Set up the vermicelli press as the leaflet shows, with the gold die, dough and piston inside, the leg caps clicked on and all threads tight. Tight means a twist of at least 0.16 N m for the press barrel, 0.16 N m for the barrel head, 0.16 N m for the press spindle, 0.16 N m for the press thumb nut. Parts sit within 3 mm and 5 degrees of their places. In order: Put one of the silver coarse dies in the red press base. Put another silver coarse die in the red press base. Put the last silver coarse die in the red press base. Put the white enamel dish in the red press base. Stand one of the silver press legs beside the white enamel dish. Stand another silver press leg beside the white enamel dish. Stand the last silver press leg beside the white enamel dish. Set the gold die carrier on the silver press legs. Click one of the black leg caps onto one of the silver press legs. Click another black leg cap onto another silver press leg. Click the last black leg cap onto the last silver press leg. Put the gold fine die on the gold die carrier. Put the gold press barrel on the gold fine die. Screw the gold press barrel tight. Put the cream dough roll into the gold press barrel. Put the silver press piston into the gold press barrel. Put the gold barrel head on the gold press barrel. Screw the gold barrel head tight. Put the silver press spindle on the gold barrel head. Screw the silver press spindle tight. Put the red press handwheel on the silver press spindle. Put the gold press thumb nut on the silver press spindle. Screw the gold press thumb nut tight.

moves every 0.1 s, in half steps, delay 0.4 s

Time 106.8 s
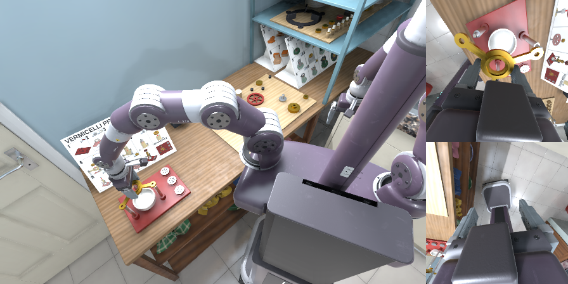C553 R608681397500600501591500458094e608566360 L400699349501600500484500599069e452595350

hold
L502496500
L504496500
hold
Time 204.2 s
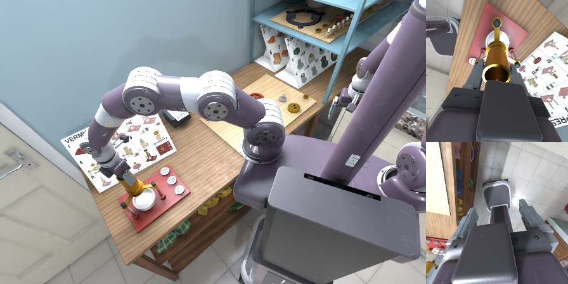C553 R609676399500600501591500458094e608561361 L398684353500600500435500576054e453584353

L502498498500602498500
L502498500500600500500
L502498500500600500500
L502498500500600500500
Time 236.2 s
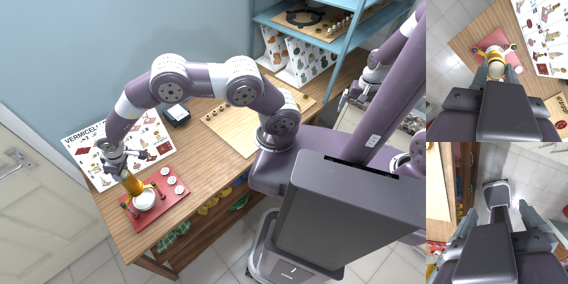C553 R620676407500600501591500458094e619561370 L396675353472596503511500599039e469579357

hold
hold
L502496500
L504482502
L506468505
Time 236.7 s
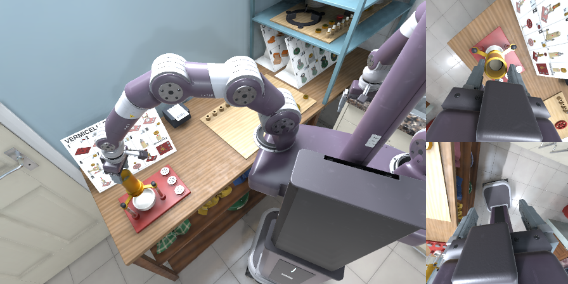C553 R620676408500600501591500458094e619561370 L396675353472596503511500599051e469579357

L524468517500500498500
L547474535500502498503
L565490551500506498500
L580508565500508498495
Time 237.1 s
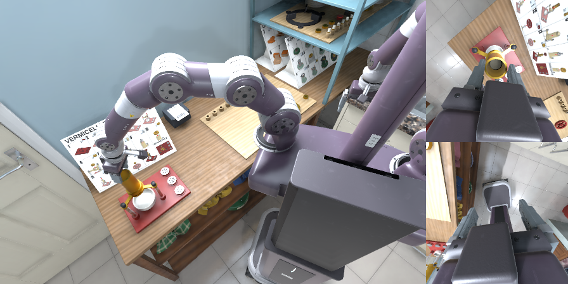C553 R620676408501600501591500458094e619561370 L396673354472596503511500599051e470577357

L585518569500510496500
L585522569500512496500
L585524569500512496500
L585524569500514496500
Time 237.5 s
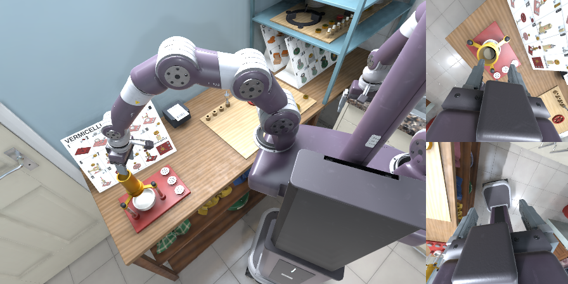C553 R620676407501600501591500458094e619561370 L409670364473596504514500599049e478569362

L585522569500516496500
L587522567500518496497
L587522569500520498500
L585524569500522498500
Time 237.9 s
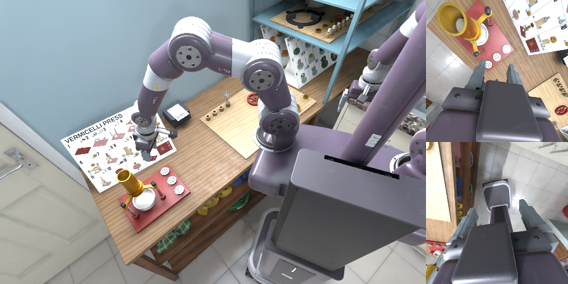C553 R620676408501600501591500458094e619561370 L425675377475597505522500598049e485565369

L585524569500522496500
L587522571500524496500
L587522571500530496500
Re500500502 L587522571500534496497e540516540
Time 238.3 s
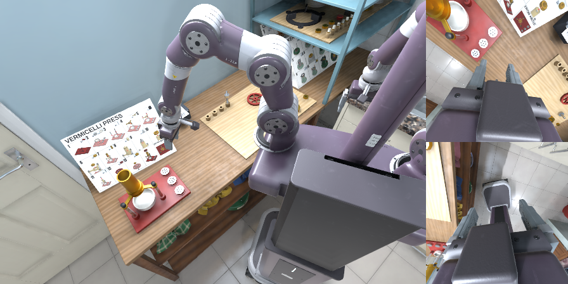C553 R620676408501600500591500458094e619561370 L446681393477597508537501593046e491564377

Re500500504 L589522574498536498507e551522533
L587520573498536498500
L587518571498536498500
L587520569500538498500
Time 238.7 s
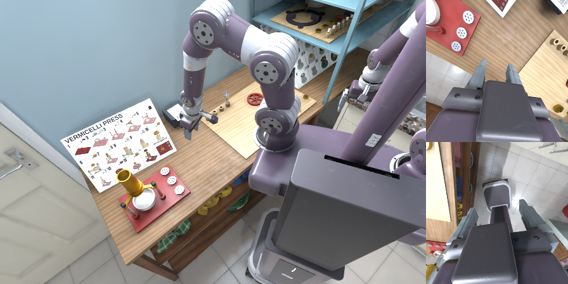C553 R620676408501600501591500458094e619561370 L462685406481598511553500585046e497565386

L587522569500538498500
L591522570500538498497
L593522570500538498500
L595524570498538498500
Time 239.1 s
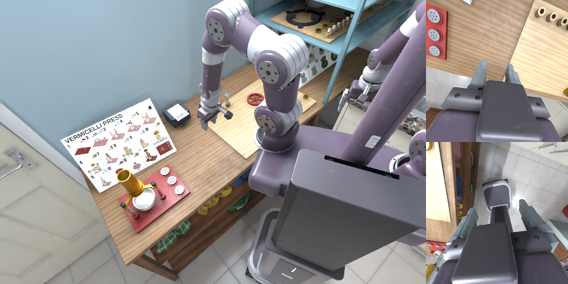C553 R621676408500600501591500458094e619561370 L479690420486598514574501567043e505569394

L597524571498538498500
L597522571500536498500
L595522568500534498500
L593522568500532500497
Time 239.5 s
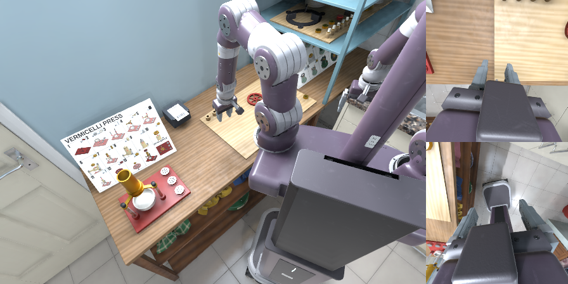C553 R620676408501600500591500458094e619561370 L496695435491598517590500544040e513573406

L593522568500530500500
L592520566500528498496
L590522566498528498500
L590522566498526498500
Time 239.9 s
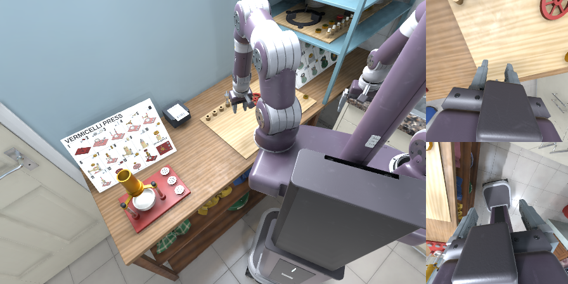C553 R620676408501600500591500458094e619561370 L518701452496599516599501516040e524580416

L588522565500522498500
L586520565500522498500
L586520565500520498500
L586522565500518498497
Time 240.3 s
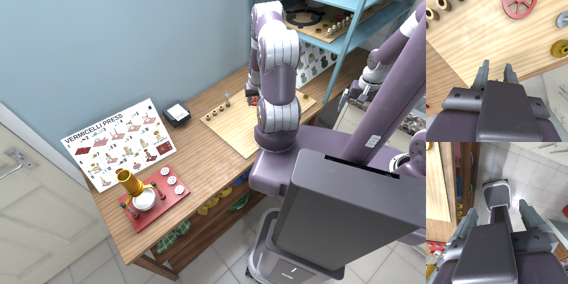C553 R621676408500600501591500458094e619561370 L537706466500599514600501496036e536588425

L586522565500518500500
L586522565500516500500
L582526563500514500500
L576532558500512498500
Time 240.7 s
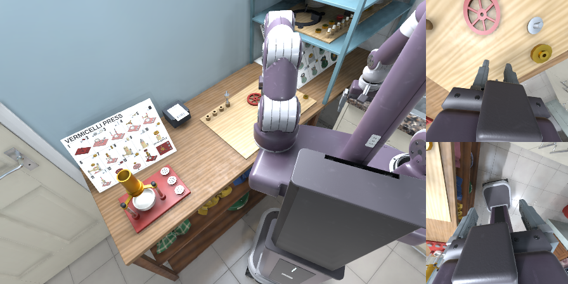C553 R621676408500600501591500458094e619561370 L553711479502599513599500483036e546599431

L556534542500510498500
L532530523
Re502502504 L515518510e503558490
L506506501
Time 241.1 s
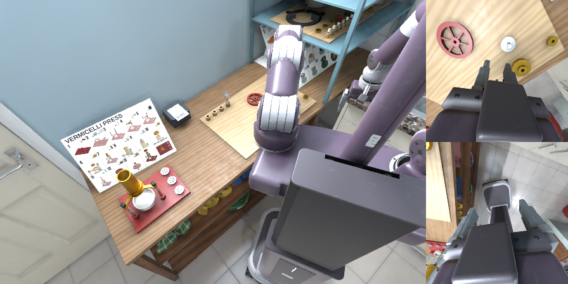C553 R621676408500600501591500458094e619561370 L571716493502599511596501472033e555617436

hold
hold
hold
hold
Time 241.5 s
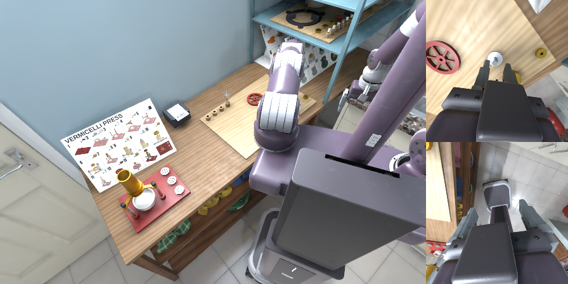C553 R621676408500600500591500458094e619560370 L577722498503599511595500469033e557628435

L498498496
L498498496
hold
hold
L496516498
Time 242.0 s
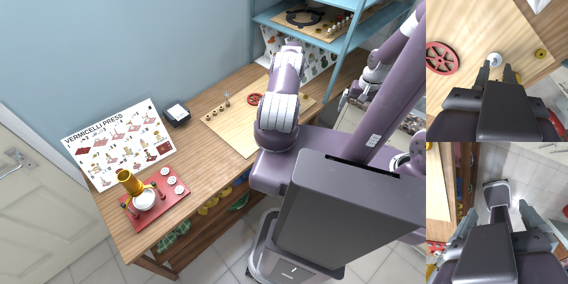C553 R621676408500600500591500458094e619560370 L577722498504599511595500469033e557628435

L492532499
L494534499
L498528500
L500514498
L500502496
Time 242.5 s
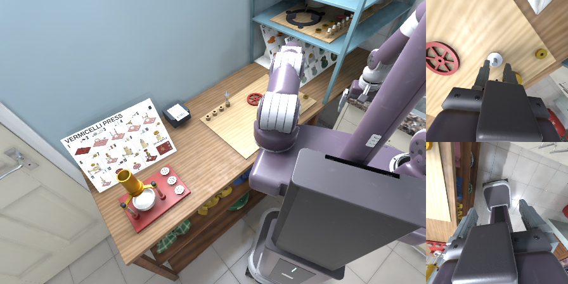C553 R621676408500600500591500458094e619560370 L576726498504599511595500469033e556632435

hold
L500498498502502500473
hold
L500498498500500500500
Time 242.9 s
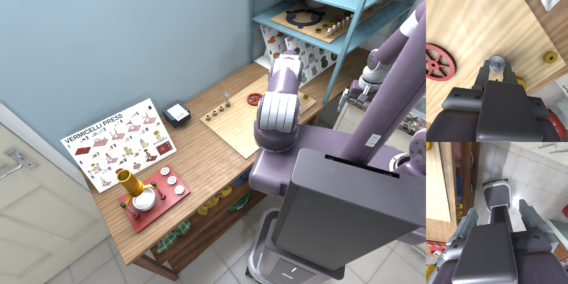C553 R621676408500600500591500458094e619560370 L576730498504599511595500469033e556636435

hold
hold
hold
hold
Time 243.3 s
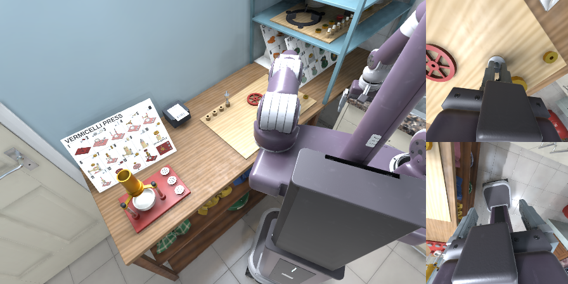C553 R621676408500600500591500458094e619560370 L576730498504599512595500468013e556637435

hold
L500496496
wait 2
L495478493
L487460487500498500500
L465450468500494500500
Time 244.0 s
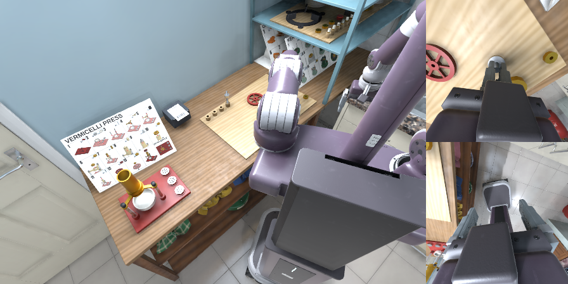C553 R621676408500600500591500458094e619560370 L576730498504599511595500469013e556636435

L441448448500490500500
L426452436498488500500
L421462431498486502500
L419468431498484502500
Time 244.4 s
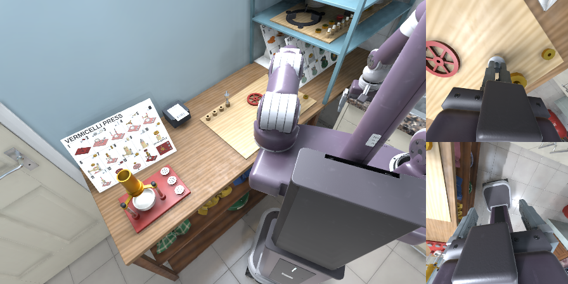C553 R621676408500600500591500458094e619560370 L570722494504599513596500472013e554625435

L419470431498482500500
L417470429498482500500
L417470429498480502500
L417470429498478502500
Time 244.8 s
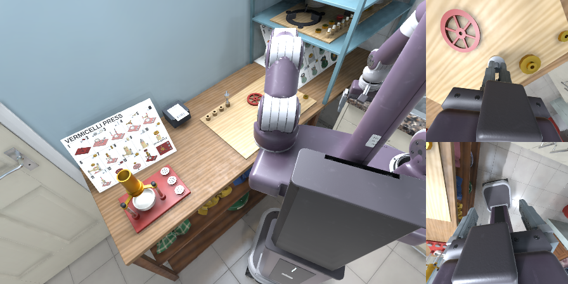C553 R621676408500600500591500458094e619561370 L553715480503599513598500482013e546605430

L417470429498478502500
L417470431498476502500
L419470431498474502500
L419470429498472500500
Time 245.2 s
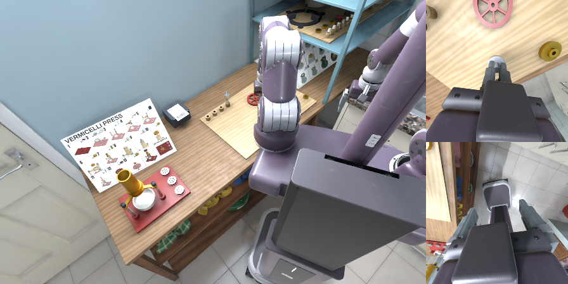C553 R620676408500600500591500458094e619561370 L537709467501599513600499495013e535593423

L417468429498470500500
L417468429498468502500
L417470429498466502500
L417470429498464502500
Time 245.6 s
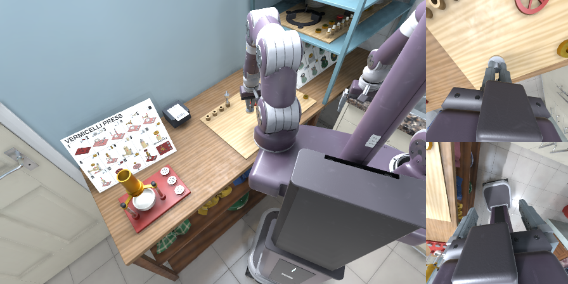C553 R620676408500600500591500458094e619561371 L517702451499599513599499517013e525584414

L417470431500464502500
L417470431500464502500
L419470429498462502500
L421470431498462502500
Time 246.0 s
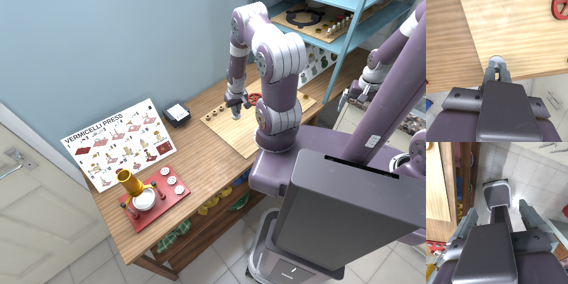C553 R620676408500600500591500458094e619561371 L502697438496599512592499538013e515576404

L421470431498462502500
L421470429498462502500
L419470431498462502500
L419470429498462502500
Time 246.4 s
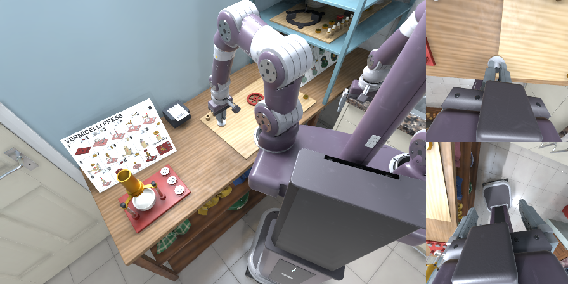C553 R620676408500600500591500458094e619561371 L482690422493599510576499565013e508571394

L417470429500464502500
L417468427500464502500
L417468427498466500500
L417468427498468500500
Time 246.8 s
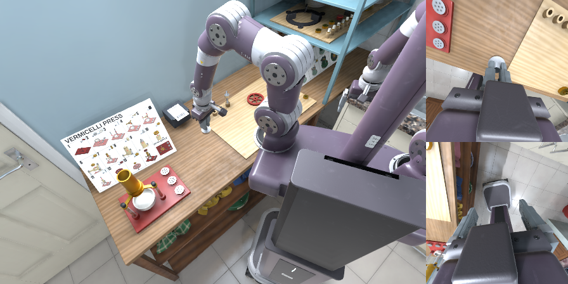C553 R620676408500600500591500458094e619561371 L467685410491599508558499581013e502568385

L419470429498470502500
L419470429498472502500
L419468429498474502500
L419468427498476502500
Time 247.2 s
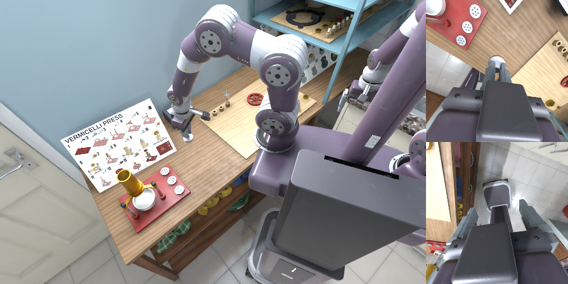C553 R620676408500600500591500458094e619561371 L449678395490599505536499593013e495567377

L419470427498478502500
L419470429500480502500
L419468429500480502500
L419468429498482502500
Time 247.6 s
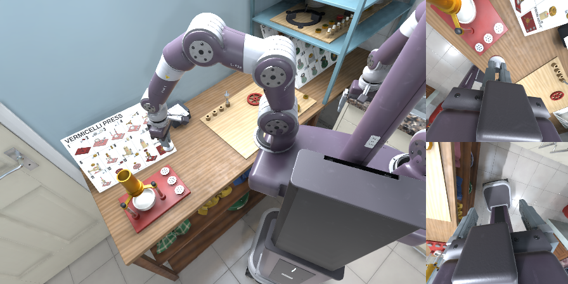C553 R620676408500600500591500458094e619561371 L429672378489599502515499599013e488568370

L421470431498484502500
L424474434500484502500
Re498500500 L432482441500486502500e451528473
L452498457
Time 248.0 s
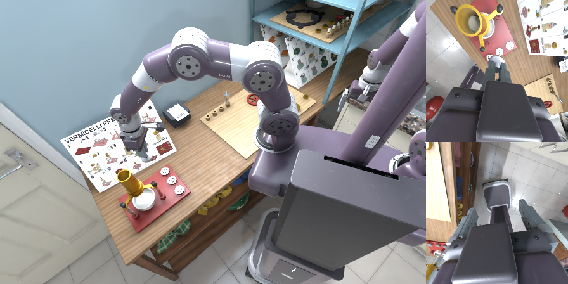C553 R620676408500600500591500458094e620561371 L411665364489599500502500600013e479572364

L472510475498496502500
L491510491
L500500498500500502500
hold
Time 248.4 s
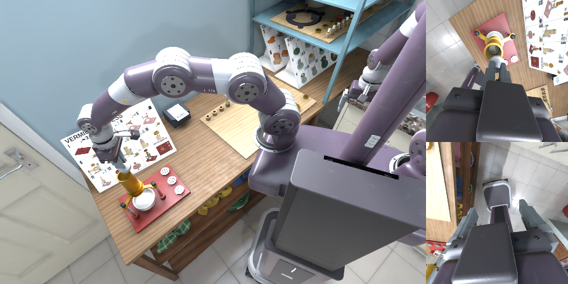C553 R620676408500600501591500458094e620561371 L399663354489599500494499600013e469579358

hold
hold
hold
L504498502
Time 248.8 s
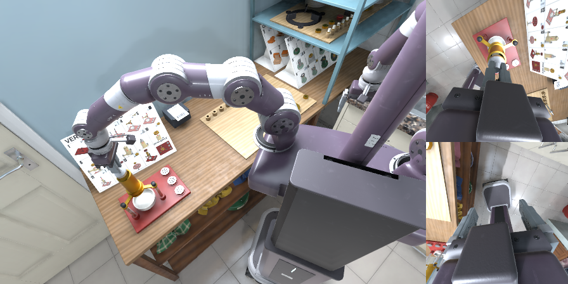C553 R620676408500600501591500458094e620561371 L397665353488599499493500600013e468580358

L504498502
hold
hold
L504498500
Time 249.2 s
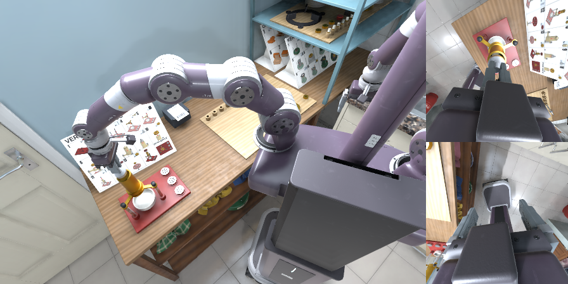C553 R620676408501600501591500458094e619561371 L397665353488599499493500600013e468580358

L504502500
L502506500
L502508500
L502506500
L504506500
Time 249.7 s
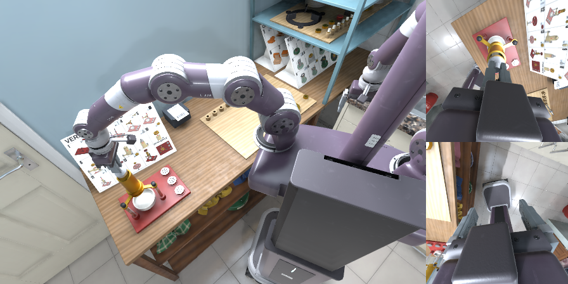C553 R620676408500600501591500458094e620561371 L398666353488599499493500600013e468580358

L504506500
L502506500
L502506500
L502508500
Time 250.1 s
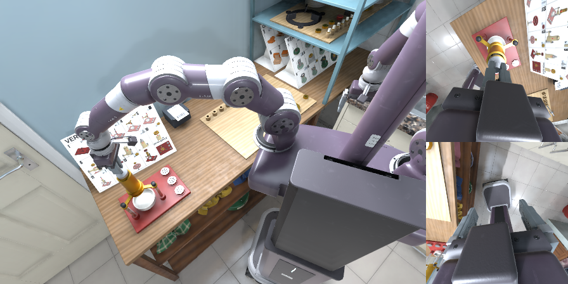C553 R620676408500600501591500458094e620561371 L397668353488599499493500600013e467581358

L502508500
L502508500
L504506500
L504506498
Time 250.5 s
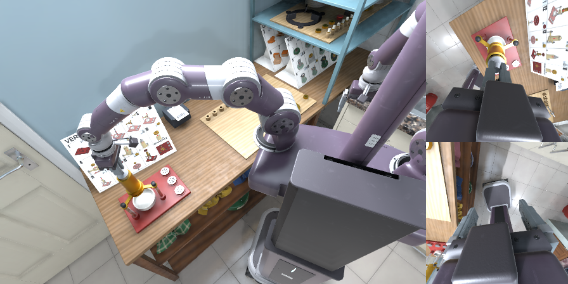C553 R620676408500600501591500458094e620561371 L397670353488599499493500600013e467583358

L504506498
L502508500
L502508500
L502506500
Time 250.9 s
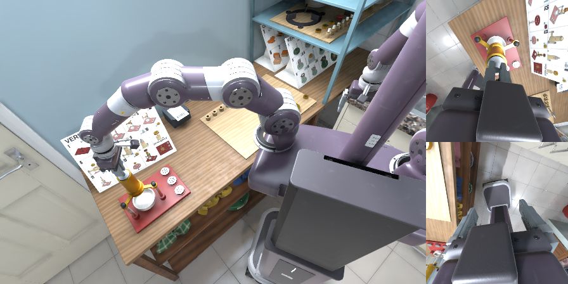C553 R620676408500600501591500458094e620561371 L397672353488599499493500600013e466584358

L504506500
L504506500
L504506500
hold
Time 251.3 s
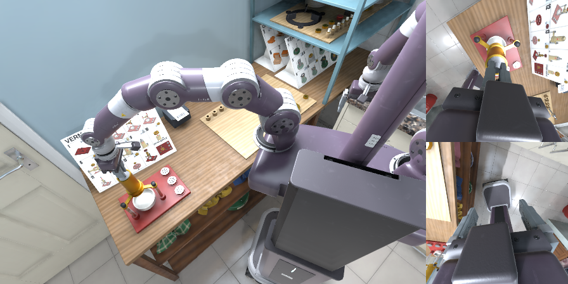C553 R620676408500600501591500458094e620561371 L397674353488599499493500600013e466585358

L502500500
hold
hold
hold
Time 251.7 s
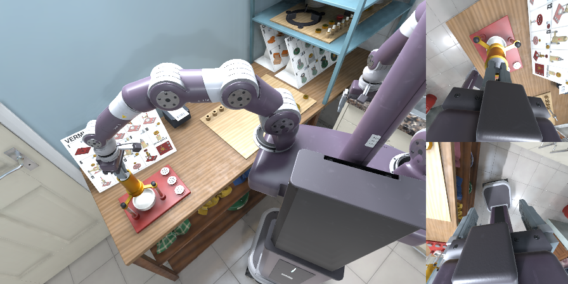C553 R620676408500600501591500458094e620561371 L398676353488599499493500600013e465586358

hold
L504496500
hold
hold
L504496498500500500514
L504496498500500500509
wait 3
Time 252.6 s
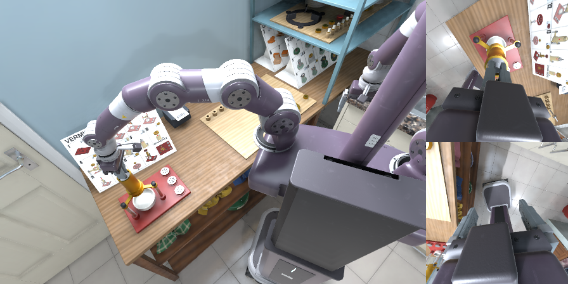C553 R620676408500600501591500458094e620561371 L398676353488599499493500600013e466586358

hold
L502494500
L504480502
L508466505500500500505
L527464515500504500500
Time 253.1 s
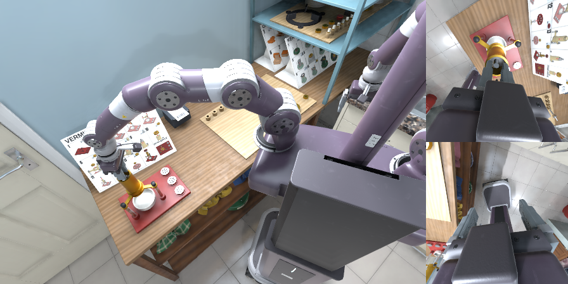C553 R620676408500600501591500458094e620561371 L398676353488599499493500600022e466585358

L549472529500510498500
L570490546500514496500
L585508555501518494503
L590516560501518492500
